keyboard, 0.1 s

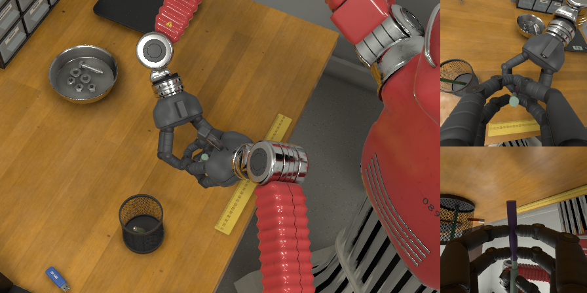R 6 1168 657, 36 58 -73, 90 0 44, 5, tips 18 -11 129, 18 10 129, -18 10 129, -18 -10 129. L 7 1088 635, -51 72 47, 51 -19 84, 0, tips 18 4 145, 18 -5 145, -18 -10 146, -18 11 146. Camera 1257, 4 86 52, 100 -4 0

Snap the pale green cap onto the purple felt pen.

R> x5 L> s1 i3 j1
